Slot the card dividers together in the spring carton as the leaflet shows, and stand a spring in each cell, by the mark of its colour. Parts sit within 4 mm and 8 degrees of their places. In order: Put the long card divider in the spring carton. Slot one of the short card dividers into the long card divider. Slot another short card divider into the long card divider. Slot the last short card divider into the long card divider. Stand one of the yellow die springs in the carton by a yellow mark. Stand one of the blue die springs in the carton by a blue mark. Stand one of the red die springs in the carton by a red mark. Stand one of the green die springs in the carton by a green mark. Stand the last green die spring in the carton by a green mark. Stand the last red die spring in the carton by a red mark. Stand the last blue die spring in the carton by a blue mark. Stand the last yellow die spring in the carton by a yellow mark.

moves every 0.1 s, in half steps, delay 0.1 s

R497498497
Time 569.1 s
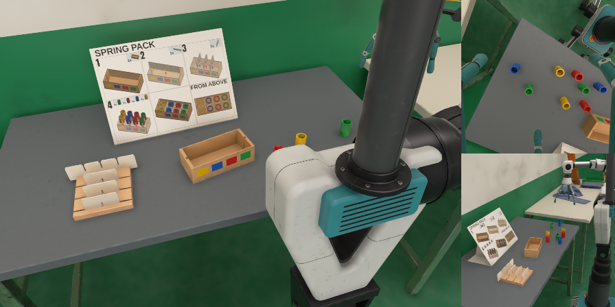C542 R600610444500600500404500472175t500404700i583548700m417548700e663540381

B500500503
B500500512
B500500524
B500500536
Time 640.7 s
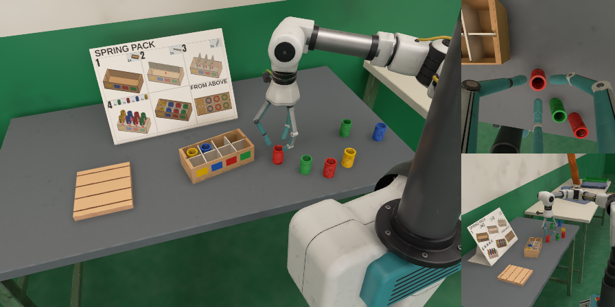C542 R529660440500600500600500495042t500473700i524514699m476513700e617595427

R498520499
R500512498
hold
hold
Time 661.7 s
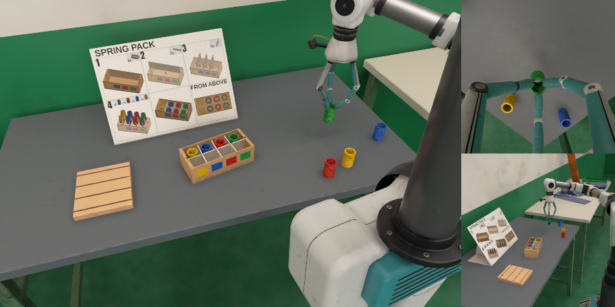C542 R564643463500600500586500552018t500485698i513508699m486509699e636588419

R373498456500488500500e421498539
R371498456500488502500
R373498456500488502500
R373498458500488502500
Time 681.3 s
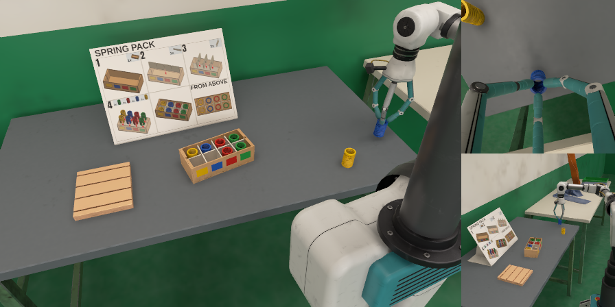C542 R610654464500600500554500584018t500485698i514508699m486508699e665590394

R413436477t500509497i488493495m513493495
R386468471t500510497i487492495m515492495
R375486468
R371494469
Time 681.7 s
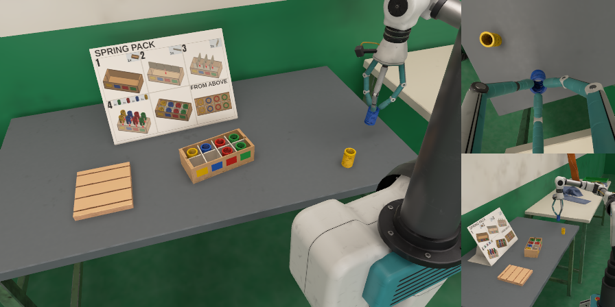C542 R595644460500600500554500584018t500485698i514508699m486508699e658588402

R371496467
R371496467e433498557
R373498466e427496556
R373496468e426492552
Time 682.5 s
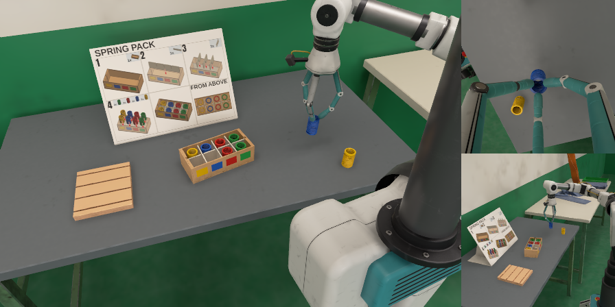C542 R549643449500600500554500584018t500485698i514508699m486508699e629587423

R371496467
R371496469
R373498468
R373498468
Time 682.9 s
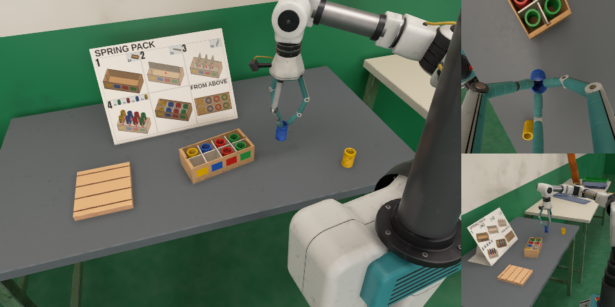C542 R526643444500600500554500584018t500485698i514508699m486508699e609587429

R373498466
R373496466
R373496468
R378498469
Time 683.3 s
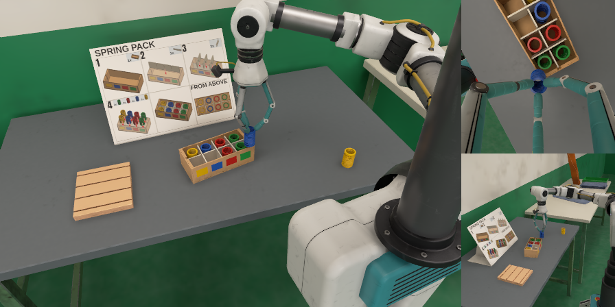C542 R503643438500600500554500584018t500485698i515508699m486508699e587586431

R388500471
R414506475
R443510483
R471508490
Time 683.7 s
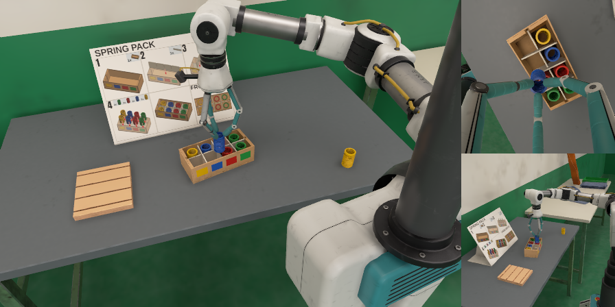C542 R484644434500600500554500584018t500485698i515508699m486508699e571586429

hold
hold
hold
hold
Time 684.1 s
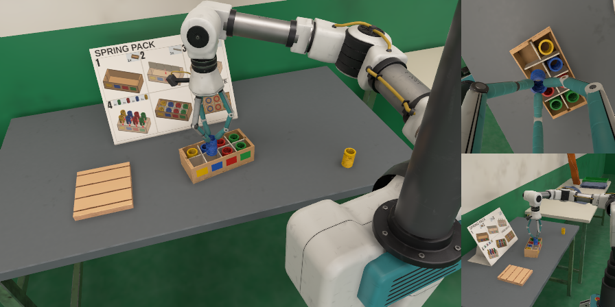C542 R482645433500600500554500584018t500485698i515508699m486508699e570586429

hold
R500498498
R500500498
hold
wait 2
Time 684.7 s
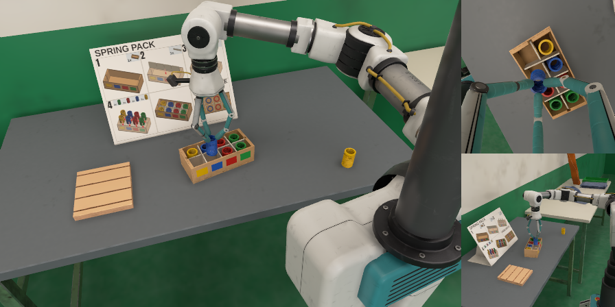C542 R482646433500600500554500584018t500485698i515508699m486508699e570586429

R501500496
R501504496
R501510496e504502501
R501516496
R501528498
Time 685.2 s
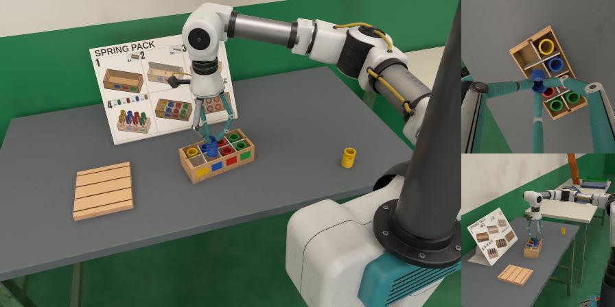C542 R482647433500600500554500584018t500485698i515508699m486508699e571587429

R500538498
R500544498
R499544496
R499538496
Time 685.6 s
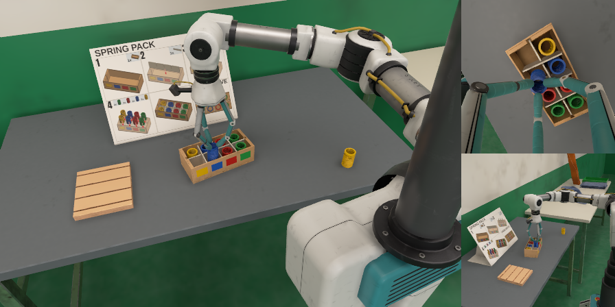C542 R483654433500600500554500584018t500485698i515508699m486508699e571591430

R499528496
R499518496
R499512496
R498506499
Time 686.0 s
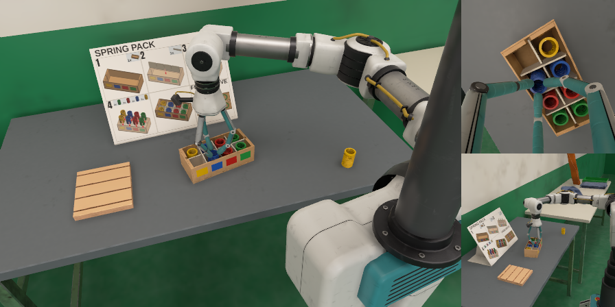C542 R483660433500600500554500584018t500485698i515508699m486508699e571593430

R498504499m514492494
Rt500506498i491495497m510494496
Rt500499500i498499499m501499499
Rt500494501i504503501m496503500
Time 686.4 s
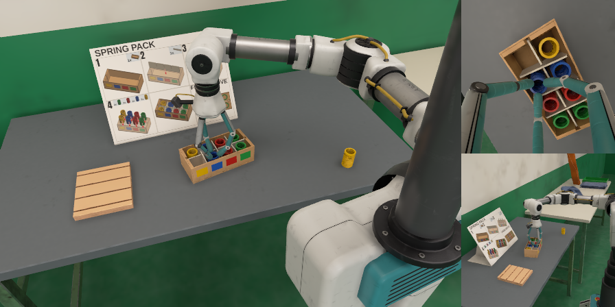C542 R482661433500600500554500584018t500485698i515508699m486508699e571593430

Rt500493501m495503500
Ri505503501m495503501
Ri502501500
hold
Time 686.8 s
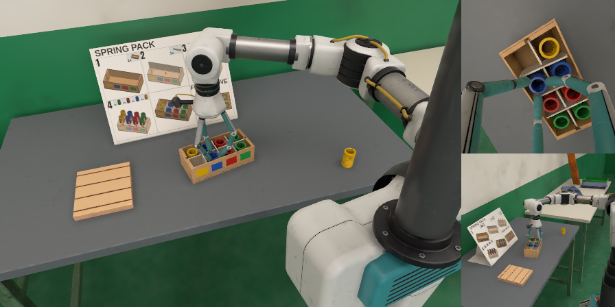C542 R482661433500600500554500584030t500478699i519511700m481511700e571593430

hold
R501478498
R507462496t500497500i502501500m497502500
R534450498t500494500i505503500m495503500
R565456497500498498500
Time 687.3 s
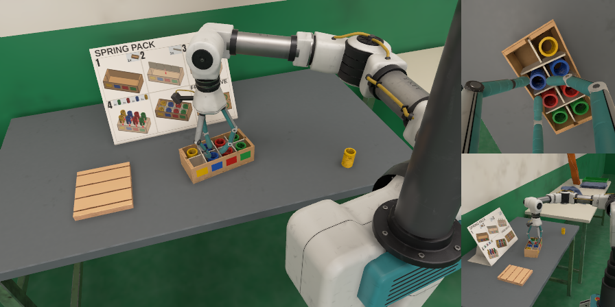C542 R484656433500600500554500584036t500475699i521512700m479512700e573591430

R597470500500496500500t500498500
R613486500
R621496500500496498500
R621498498500496498500
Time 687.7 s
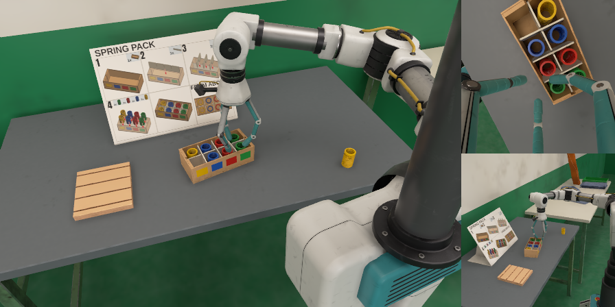C542 R503652434499600501552500585042t500473699i524514700m476514700e592590431

R619498499500494498500
R621498498
R621500498498494499500
R621500498
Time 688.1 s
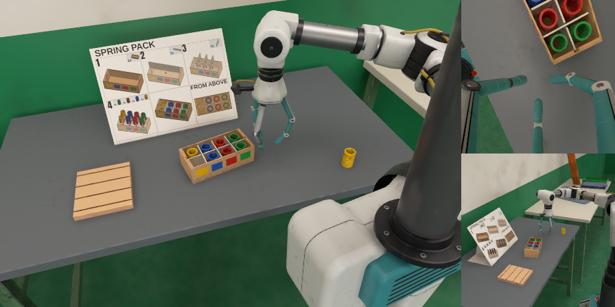C542 R525652434499600501549500587042t500473699i524514700m476514700e614591428

R619500499500494498500
R619498499e616496450
R619498499500496498500
R621498498500496498500
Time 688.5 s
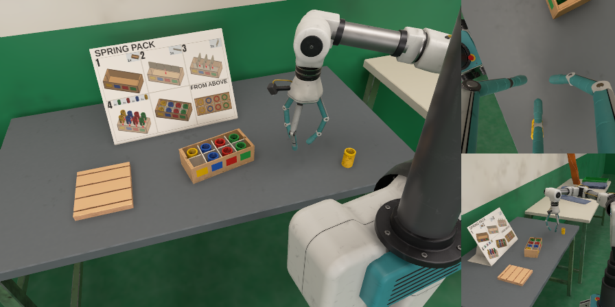C542 R547653434500600500547500588042t500473699i524514700m476514700e634591420

R621502498500494498500
R619502501
R613508500500496498500
R602514499500496498500
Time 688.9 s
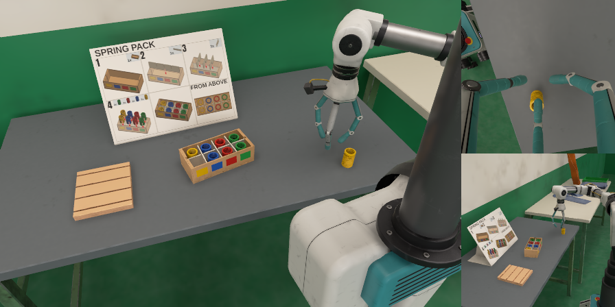C542 R569654435500600500544500590042t500473699i524514700m476514700e653591407

R573522497
R545522498500498500500
R518516498
hold
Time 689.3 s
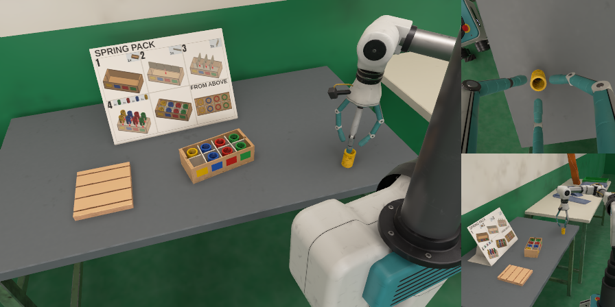C542 R580658435500600500543500590042t500473699i524514700m476514700e661592399

R500500498
hold
hold
R500506498
R500516498
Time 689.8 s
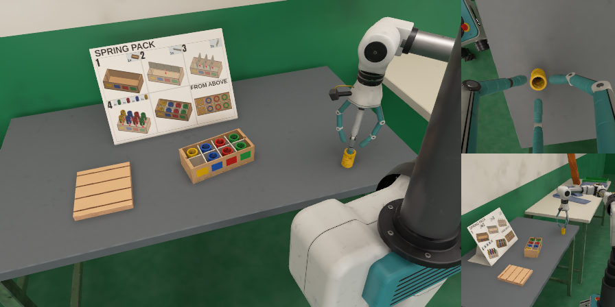C542 R580658435500600500543500590042t500473699i524514700m476514700e661592399

R500522498
R500522498
R500514498
hold
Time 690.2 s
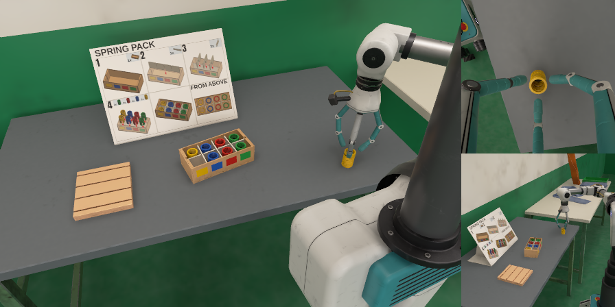C542 R580662435500600500543500590042t500473699i524514700m476514700e661593399

hold
Rt500503500i497499500m503498500
Rt500505500i496497500m505497500
Rt500505500i496497500
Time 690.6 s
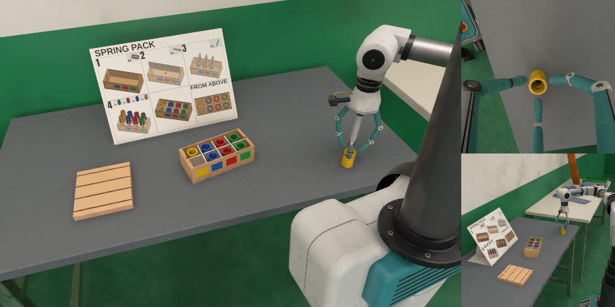C542 R580663435500600500543500590036t500476699i521513700m479512700e661593399

Rt500505500i496497500m505497500
Rt500505500i495498500m505497500
Rt500505500i495498500m505497500
Rt500501500i499500500m501499500
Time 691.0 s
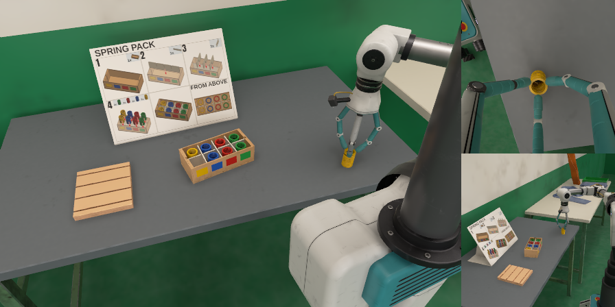C542 R580662435500600500543500590026t500480700i517510700m483510700e661593399

Rt500505498i494496497m507496497
Rt500507497i491494496m510494496
Rt500508497
Rt500505499i493496498m508496498
Rt500506499i491496498m509495498
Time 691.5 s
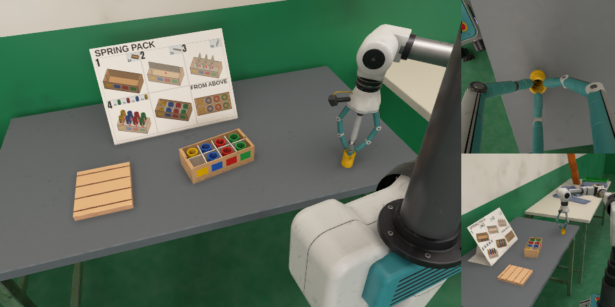C542 R580662435500600500543500590018t500484698i514508698m487508699e661593399

R499496496t500507498i490495497m510494496
R499480496t500508498i488494497m512493496
R497456497t500509497i487493495m513492495
R491422498
R479402497
R445412494500498498500e457478545
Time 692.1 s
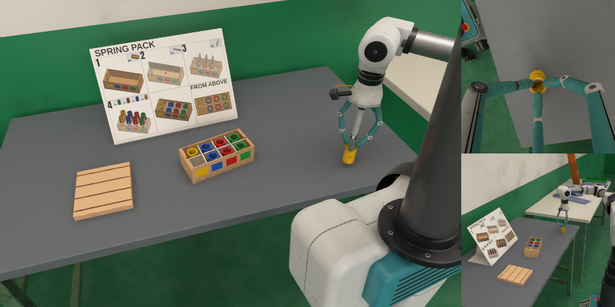C542 R579654435500600500543500590018t500484698i514508699m487507699e659591400

R409438491500496498500e433480565
R383466491
R372484489500496500500
R370494488500496500500
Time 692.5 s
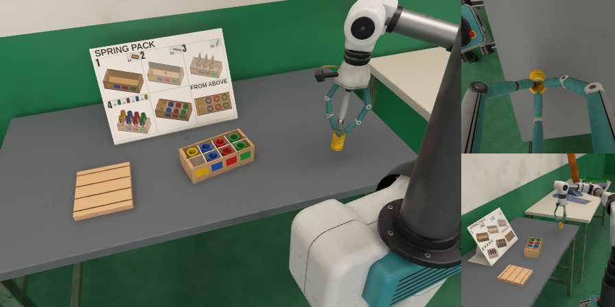C542 R563644434501600500541500591018t500484698i514508699m487507699e644588414

R370498489500494500500
R370498489e392496556
R370498489500496502500e390496548
R370496488500496502500e388494541
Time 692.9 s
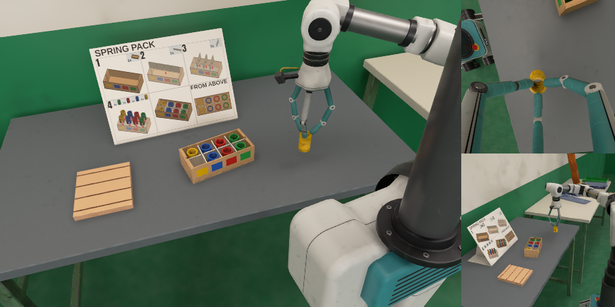C542 R540644433501600499538500592018t500484698i514508699m487507699e623587425

R370498488500494502500e383494534
R370498489
R370498489502496501500
R370498489502496501500
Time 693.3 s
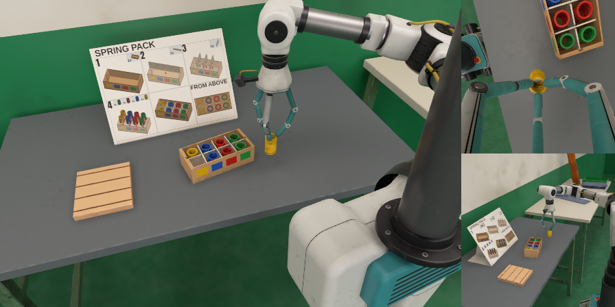C542 R517644431501600499536500593018t500484698i514508699m487507699e600586430

R370498489500496502500
R370496489500494502500
R372496489
R376498488502496501500
